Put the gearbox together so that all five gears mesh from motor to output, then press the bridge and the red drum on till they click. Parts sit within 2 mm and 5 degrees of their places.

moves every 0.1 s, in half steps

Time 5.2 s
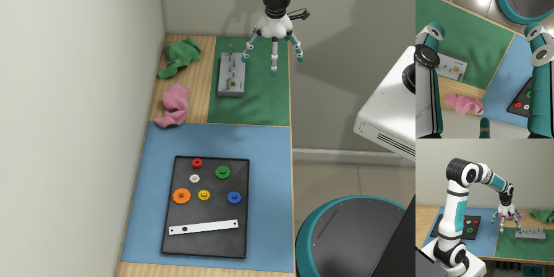C551 R542765553500600500441500419158t500410647i585472647m553573647r447573647l415472647e608634515

R503498501
R501500504
R498504508500502500500
R493512519500506500500
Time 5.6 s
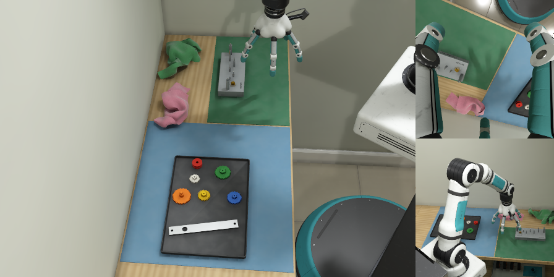C551 R541765554500600500441500420158t500410647i585472647m553573647r447573647l415472647e607634516

R487520528500510500500
R480526539500512500500
R474534551501516502500
R471540558501518502500
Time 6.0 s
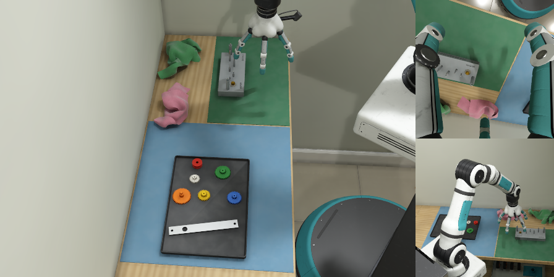C551 R537771562500600500433500425158t500410647i585472647m553573647r447573647l415472647e600640522

R470544560501518502500
R471544558501518502500
R470542556501518502500
R469540554501518502500
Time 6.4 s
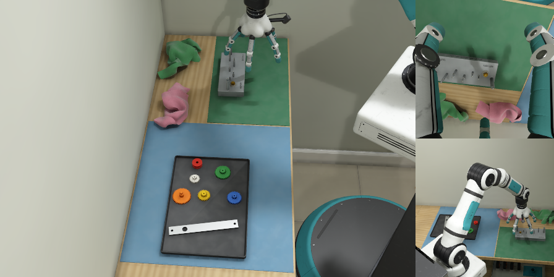C551 R529782576500600500423500437158t500410647i585472647m553573647r447573647l415472647e591650531

R470540556500518500500
R474536551500516500500
R479530540501512502500
R484520527501510502500
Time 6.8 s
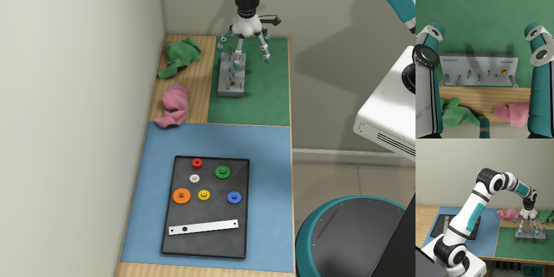C551 R523789586501600500417500444158t500410647i585472647m553573647r447573647l415472647e585660539

R489512517501506502500
R496504508
hold
R502498499
